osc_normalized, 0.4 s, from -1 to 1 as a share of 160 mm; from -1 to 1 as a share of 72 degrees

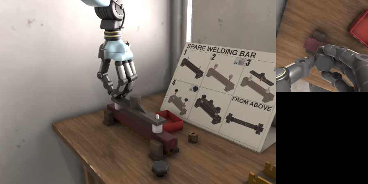R 790 -391 137, 0 0 -100, -59 -81 0, 35, tips 0 -26 176, 30 11 174, 0 32 180, -30 10 174. Camera -69 -401 426, 94 -7 -33, -9 -100 -3

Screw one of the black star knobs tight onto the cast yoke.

[0.002, 0.001, 0.008, 0.003, 0.000, 0.007, 0.46, 0.000, -0.030, -0.003, 0.000, 0.037, 0.003, 0.000, 0.032, -0.010, 0.000, 0.047, 0.004]
